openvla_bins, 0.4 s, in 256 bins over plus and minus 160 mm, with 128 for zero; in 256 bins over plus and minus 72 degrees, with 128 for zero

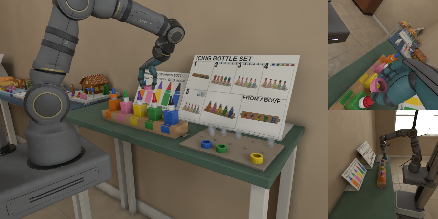R -56 -85 876, 5 96 28, -81 -12 57, 25, tips 13 21 104, 20 59 105, 5 59 105. Base. Camera 329, -4 -96 -28

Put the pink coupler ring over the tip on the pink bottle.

79 117 178 125 69 110 33 128 128 128 128 128 128 128 128 128 128 128 128
